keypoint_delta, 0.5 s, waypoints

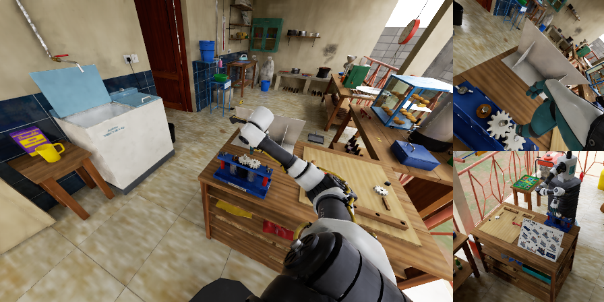R 142 429 586, 0 100 0, 29 0 96, 68, tips 15 5 125, 24 88 126, 6 88 125, -10 40 66, -21 39 59. Base. Head -40 36. Camera 1432, 2 62 79, 100 -3 0

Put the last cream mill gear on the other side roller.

R507500510499500500499499500t500500500i500500500m500500500r500500500l500500500 B500500500
